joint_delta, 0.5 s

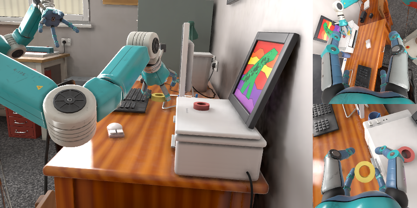R joints 35 62 -6 103 -109 72 -43, 574 -372 190, 63 32 -70, -13 -85 -51, 65, tips 0 -39 123, 39 0 124, 0 40 123, -40 0 123. L joints 67 47 -16 110 -71 82 -107, 420 91 360, -1 -83 -55, -100 3 -2, 126, tips 0 73 123, 73 0 123, 0 -73 123, -73 0 123. Torso joints 305. Camera 5 -1009 384, 63 73 -28, 76 -64 4

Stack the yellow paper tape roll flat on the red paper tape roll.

R545524519360473506493485t500500500i500500500m500491499r508500499 L499500500500500500500500
